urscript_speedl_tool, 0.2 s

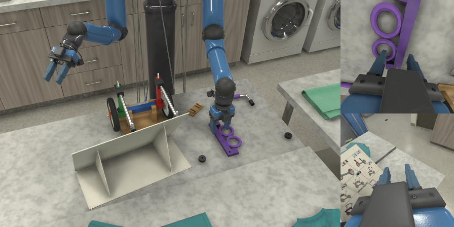R -433 746 992, -30 43 -85, -94 0 33, 40. L 216 1025 1013, 0 100 0, -94 0 -34, 55. Base. Camera 1062, 0 68 73, 100 0 0

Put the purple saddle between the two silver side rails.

speedl(in_tool([0.000, 0.000, 0.000, 0.00, 0.00, 0.00]), a=5) # right
rq_move(146) # right
speedl(in_tool([0.001, 0.006, 0.028, 0.00, 0.00, 0.00]), a=5) # left
rq_move(105) # left
set_base([0.000, 0.000, 0.00])
